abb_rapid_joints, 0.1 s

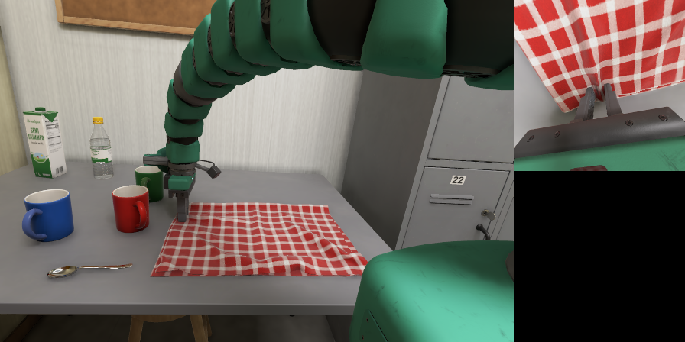R joints -68 29 21 6 -3 23 -62, 575 430 15, 0 0 -100, -100 1 0, 20. Torso joints 348. Camera -80 302 362, 95 -9 -31, -7 -99 8
MoveAbsJ [-68.5,28.8,21.1,6.2,-2.7,22.7,-62.0], vmax, fine, tool0;
g_MoveTo 19.6;
Set_torso [347.6];

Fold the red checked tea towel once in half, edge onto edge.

MoveAbsJ [-67.9,29.1,20.7,5.8,-2.0,23.0,-62.1], vmax, fine, tool0;
g_MoveTo 26.6;
